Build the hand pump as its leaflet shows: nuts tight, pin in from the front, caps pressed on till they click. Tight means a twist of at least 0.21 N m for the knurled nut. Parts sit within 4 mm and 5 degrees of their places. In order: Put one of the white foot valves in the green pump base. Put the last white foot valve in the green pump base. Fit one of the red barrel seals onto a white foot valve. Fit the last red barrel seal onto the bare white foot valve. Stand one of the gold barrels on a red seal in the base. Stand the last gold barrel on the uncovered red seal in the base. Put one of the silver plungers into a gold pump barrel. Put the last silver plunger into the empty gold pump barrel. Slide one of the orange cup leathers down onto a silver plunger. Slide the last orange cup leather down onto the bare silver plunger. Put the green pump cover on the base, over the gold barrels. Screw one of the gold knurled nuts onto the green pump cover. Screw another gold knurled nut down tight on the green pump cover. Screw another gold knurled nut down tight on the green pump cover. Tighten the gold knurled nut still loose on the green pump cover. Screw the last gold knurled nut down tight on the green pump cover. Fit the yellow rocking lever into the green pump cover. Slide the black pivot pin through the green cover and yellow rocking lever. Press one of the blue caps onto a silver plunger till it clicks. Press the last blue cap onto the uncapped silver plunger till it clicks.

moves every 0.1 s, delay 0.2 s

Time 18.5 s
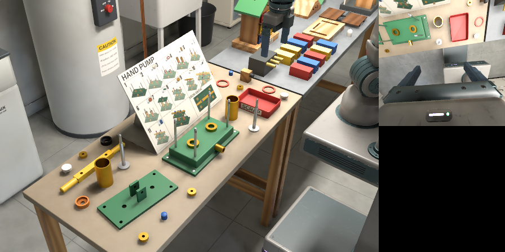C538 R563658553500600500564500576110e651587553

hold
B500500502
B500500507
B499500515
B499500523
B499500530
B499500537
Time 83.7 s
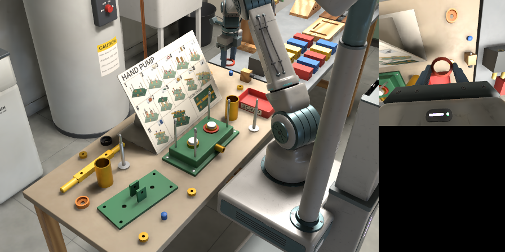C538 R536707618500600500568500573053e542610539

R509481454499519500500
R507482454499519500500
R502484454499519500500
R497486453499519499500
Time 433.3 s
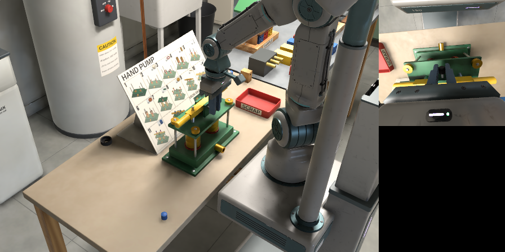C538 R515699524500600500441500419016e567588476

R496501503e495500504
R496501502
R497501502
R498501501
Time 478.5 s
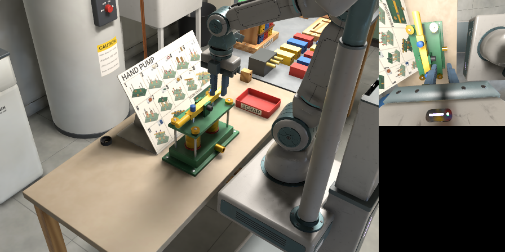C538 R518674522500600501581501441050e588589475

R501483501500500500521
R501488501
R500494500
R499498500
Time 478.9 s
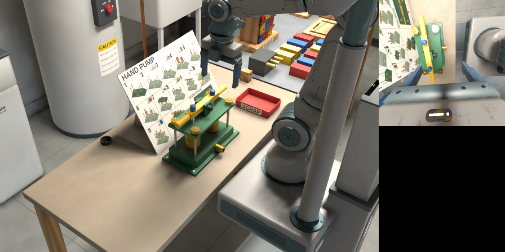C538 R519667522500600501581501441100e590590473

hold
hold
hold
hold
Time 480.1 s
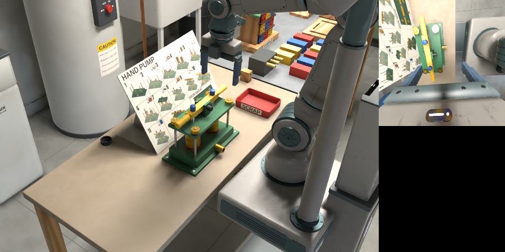C538 R518666522500600501581501441100e590590474

done
